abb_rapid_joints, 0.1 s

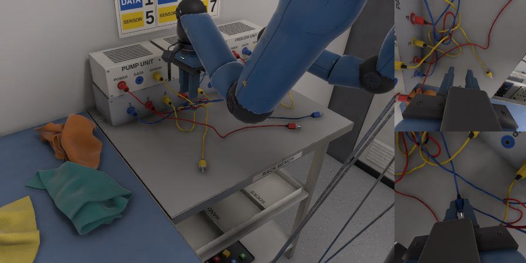R joints -11 11 86 10 -84 -37, 541 -82 56, 19 22 -96, 75 -67 0, 18. L joints -11 21 91 -2 -113 -75, 543 132 152, 0 3 -100, -100 -8 0, 29. Torso joints 800. Base. Camera -162 613 629, 65 -48 -59, -58 -82 2
T_ROB_R: MoveAbsJ [-11.4,11.2,86.2,10.3,-83.9,-36.6], vmax, fine, tool0;
T_ROB_R: g_MoveTo 18.4;
T_ROB_L: MoveAbsJ [-11.1,21.0,91.4,-1.9,-112.9,-74.9], vmax, fine, tool0;
T_ROB_L: g_MoveTo 29.3;
Set_torso [800.3];
Set_base [0.0,0.0,0.0];

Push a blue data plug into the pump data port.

T_ROB_R: MoveAbsJ [-12.2,8.9,86.2,9.7,-81.2,-34.2], vmax, fine, tool0;
T_ROB_R: g_MoveTo 0.0;
